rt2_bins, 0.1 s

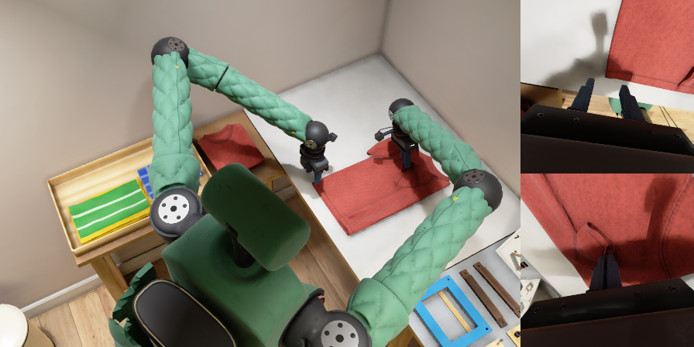R 874 27 47, -13 -36 -92, 48 79 -38, 3. L 618 237 61, -2 -3 -100, -35 -94 4, 44. Base. Camera -273 -394 1620, 41 41 -82, 67 -74 -4

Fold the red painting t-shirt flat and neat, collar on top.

0 129 130 126 122 129 125 252 128 128 128 128 128 128 153 128 128 128
